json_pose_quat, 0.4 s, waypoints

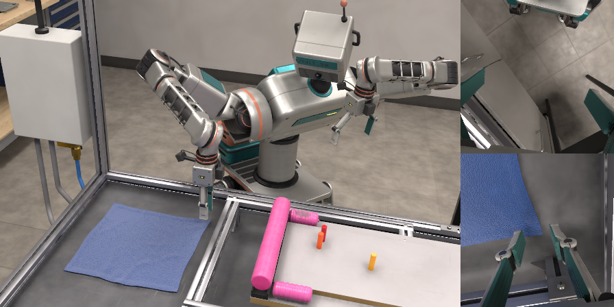R 418 -568 833, 0 0 -100, -71 71 0, 41. L 438 -16 947, -12 0 -99, 0 100 0, 144. Camera 1588 -1242 1831, -72 47 -51, 52 85 4
{"right": {"position": [0.418, -0.568, 0.833], "rotation": [0.002, -0.381, 0.924, 0.001], "gripper": 0.041}, "left": {"position": [0.438, -0.016, 0.947], "rotation": [0.062, 0.001, -0.998, 0.001], "gripper": 0.144}}

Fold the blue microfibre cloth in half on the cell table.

{"right": {"position": [0.420, -0.569, 0.795], "rotation": [0.003, -0.381, 0.925, 0.001]}}
